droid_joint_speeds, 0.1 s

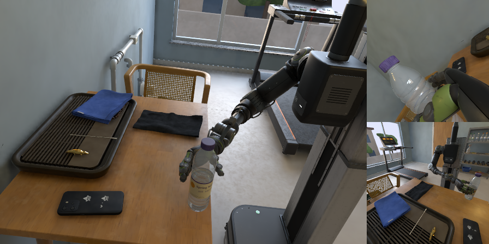R joints 36 10 113 87 -152 -8 96, 447 294 118, -18 98 -9, 98 18 0, 83, tips 16 -2 113, 25 100 110, 7 102 115, -11 100 111, -29 98 91. Torso joints 699. Camera 511 864 621, 0 -85 -52, -99 -6 9

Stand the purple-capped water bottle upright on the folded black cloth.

[-0.13, -0.22, 0.10, -0.12, 0.08, -0.05, -0.29, 0.00, 0.000, 0.000, 0.000, 0.000, 0.000, 0.000, 0.000, 0.000, 0.000, 0.000, 0.000, 0.000, 0.000, 0.000, 0.000, 0.005]
